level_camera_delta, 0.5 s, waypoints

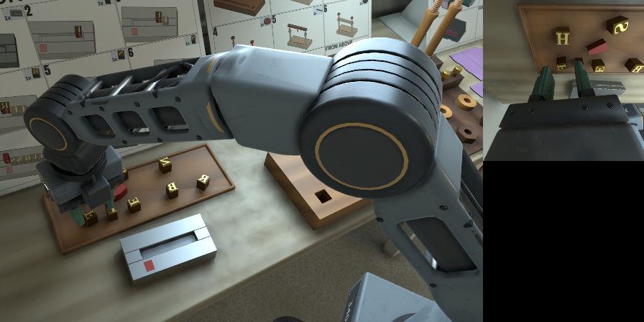R -145 554 349, 0 100 0, 75 0 66, 37. Camera 1389, 12 76 63, 99 -15 0

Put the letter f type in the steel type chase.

R498506500500503500487
